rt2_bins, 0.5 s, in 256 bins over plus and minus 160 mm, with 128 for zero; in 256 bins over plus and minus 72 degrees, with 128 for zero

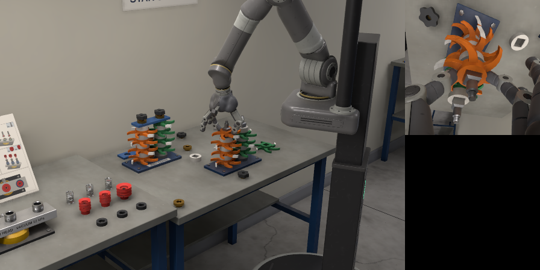R 409 47 178, 0 -27 -96, 99 -14 4, 45, tips 0 -37 176, 30 95 176, 0 31 178, -30 95 176. Base. Camera -224 1955 903, 34 -87 -35, -93 -36 1

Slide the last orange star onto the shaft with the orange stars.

0 128 127 123 128 128 128 203 128 127 128 128 128 128 128 129 129 128 128 128 128 128 128
